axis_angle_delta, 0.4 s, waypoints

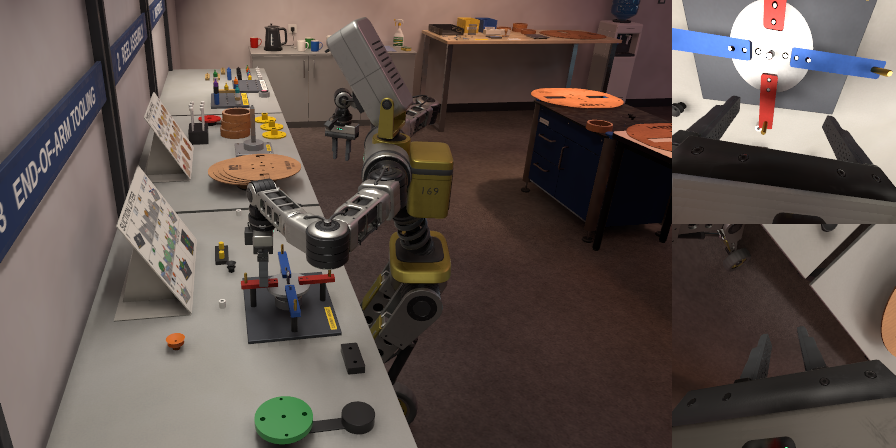R 199 -469 186, 0 0 -100, 96 -28 0, 35. L 345 265 132, 1 0 -100, -17 99 0, 110. Base. Camera 92 1529 877, 5 -90 -43, -100 -7 2

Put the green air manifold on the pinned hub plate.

right position: 0.0 0.0 0.0
left position: -3.1 11.6 0.3; rotation: 0.00 0.01 -1.00 25.0
base: 0.0 0.0 0.0
